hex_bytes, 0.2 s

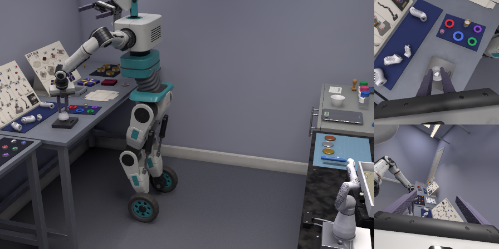R -580 498 2861, -55 7 -83, -82 -21 52, 128. L -682 955 2458, -14 93 33, 92 0 38, 25. Base. Camera 1041, 0 39 92, 100 0 0

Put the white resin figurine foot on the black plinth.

8008008008008008000007E48088557FB80080DFFF800800800
